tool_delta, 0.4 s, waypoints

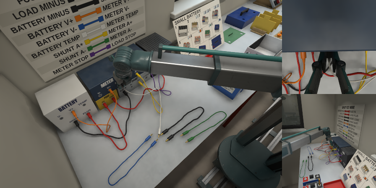R -136 574 499, -22 94 27, 78 1 63, 11. Base. Camera 700, -5 80 60, 100 6 0

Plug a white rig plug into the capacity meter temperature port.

R500500500500500500515
